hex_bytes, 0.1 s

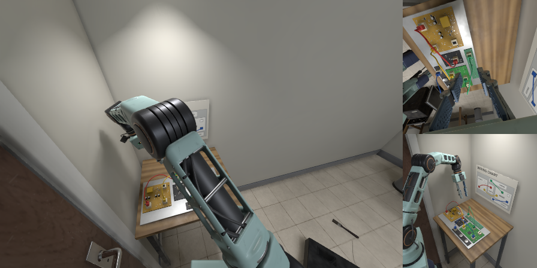R -204 495 473, 37 93 9, -27 2 96, 40. Base. Camera 718, 0 60 80, 100 0 0

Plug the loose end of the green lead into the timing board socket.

done
